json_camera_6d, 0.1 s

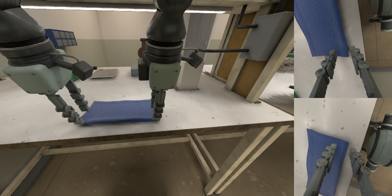R 27 33 300, -2 70 72, 7 71 -70, 34. L -195 42 286, -2 70 71, 7 71 -70, 34. Head -6 31. Camera 237, 0 -86 -51
{"right": {"position": [0.027, 0.033, 0.300], "rotation": [0.997, -0.042, 0.063, 0.074, 0.714, -0.696], "gripper": 0.034}, "left": {"position": [-0.195, 0.042, 0.286], "rotation": [0.997, -0.040, 0.065, 0.074, 0.714, -0.696], "gripper": 0.034}, "head": [-0.101, 0.535]}

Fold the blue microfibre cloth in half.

{"right": {"position": [0.030, 0.039, 0.294], "rotation": [0.997, -0.042, 0.063, 0.076, 0.623, -0.778], "gripper": 0.034}, "left": {"position": [-0.197, 0.047, 0.280], "rotation": [0.997, -0.040, 0.065, 0.076, 0.623, -0.779], "gripper": 0.034}, "head": [-0.101, 0.535]}
